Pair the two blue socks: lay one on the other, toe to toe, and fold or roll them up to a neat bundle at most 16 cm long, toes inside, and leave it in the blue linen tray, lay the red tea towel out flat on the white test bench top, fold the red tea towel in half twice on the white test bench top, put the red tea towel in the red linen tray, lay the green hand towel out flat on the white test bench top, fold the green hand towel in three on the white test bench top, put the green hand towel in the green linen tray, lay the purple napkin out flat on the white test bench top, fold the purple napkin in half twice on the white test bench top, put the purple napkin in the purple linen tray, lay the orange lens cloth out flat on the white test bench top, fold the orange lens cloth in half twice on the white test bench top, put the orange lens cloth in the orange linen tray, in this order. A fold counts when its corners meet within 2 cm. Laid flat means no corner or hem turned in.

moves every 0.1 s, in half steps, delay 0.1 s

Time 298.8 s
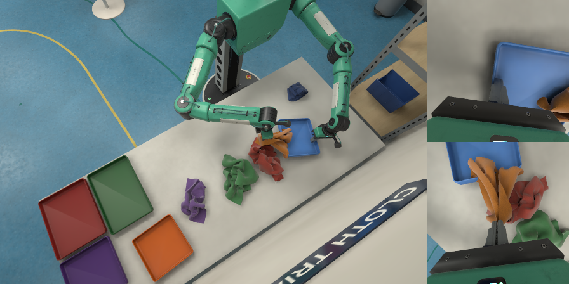C569 R558763361511599502513501401002e464728385 L634801369477597496403477489000e655729463

R484492492
R484492494
R486492494
hold
hold
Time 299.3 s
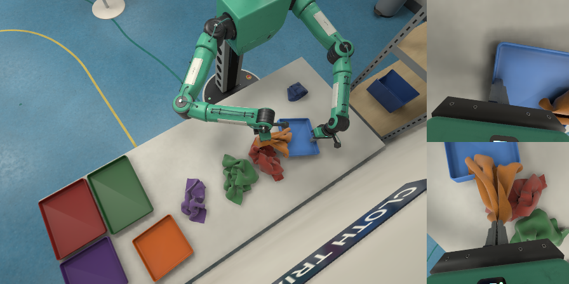C569 R556763360512599503513501401002e462728385 L633801369476597495404476489000e655729463

hold
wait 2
R494488502e500490498
R492484502
R490480504
R490476506
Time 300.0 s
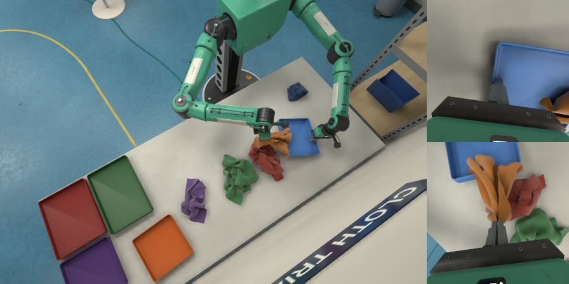C569 R555762360512599503513501401002e462727385 L633801369476597495404476489000e655729463

R488476506
R488478504
R490482502498502504500
hold
hold
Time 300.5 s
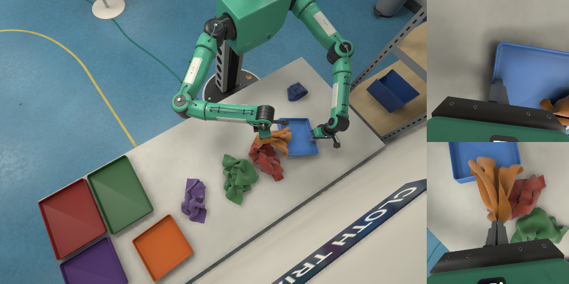C569 R555760361512599502512501401002e461726385 L632801369475597495404474490000e655729463

hold
hold
hold
hold
R490486498
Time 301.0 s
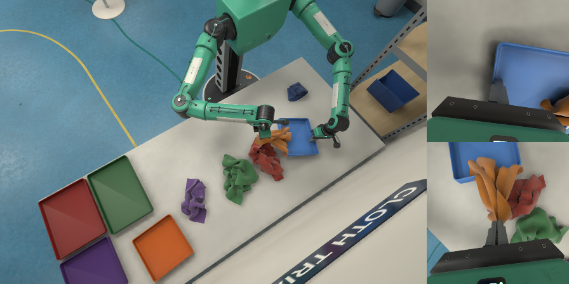C569 R555760361512599502512501401002e461726385 L632801369474597495404474489000e655729463

R490484498
R490482498
R490480498
hold
hold
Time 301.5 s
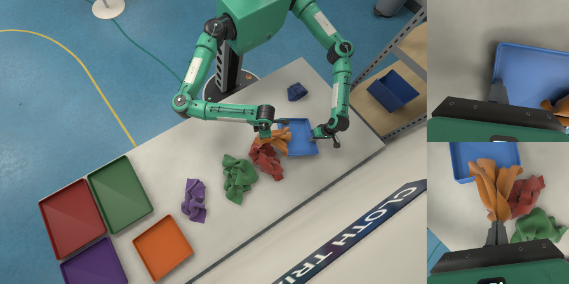C569 R555758361512599502512501401002e461726385 L631801369474596495404474489000e655729463

hold
hold
hold
hold
hold
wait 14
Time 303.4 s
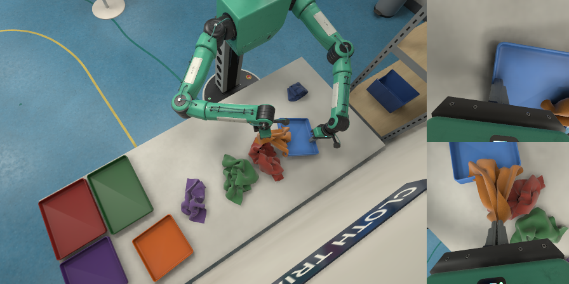C569 R555758361512599502512501401002e461726385 L631801369474596495404473489000e655729463

hold
hold
hold
hold
hold
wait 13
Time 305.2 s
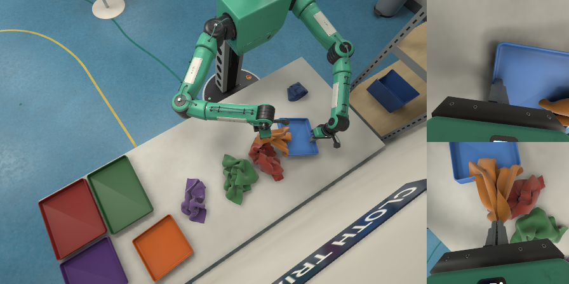C569 R555758361512599502512501401002e461726385 L631801369474596495404473489000e655729463

hold
hold
hold
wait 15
R490490496 L524504506
R492496496 L530504508
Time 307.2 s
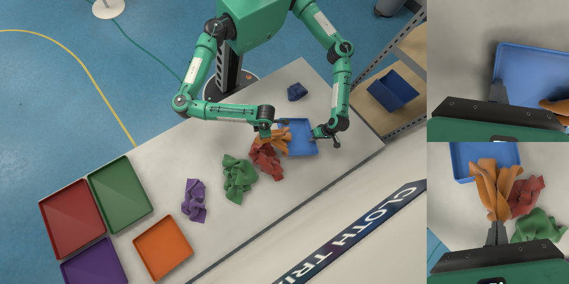C569 R555758361512599502512501401002e461726385 L631801369474596495404473489000e655729463

R494502496 L538504508
R496504494 L542504508
R496506492 L544504510
R494506492 L544504510
R492506494 L544504510
